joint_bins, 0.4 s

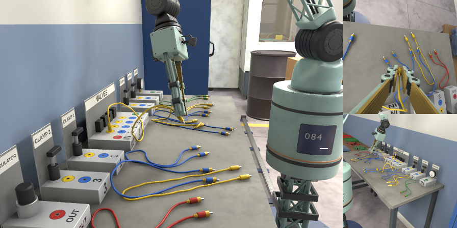R joints 71 30 127 43 36 -12, 341 -482 996, 35 22 -91, 93 -17 32, 11. Torso joints 155. Camera 1160 -372 1249, -94 -16 -31, -17 99 -1

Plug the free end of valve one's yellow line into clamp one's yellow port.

106 118 134 158 73 104 0 128
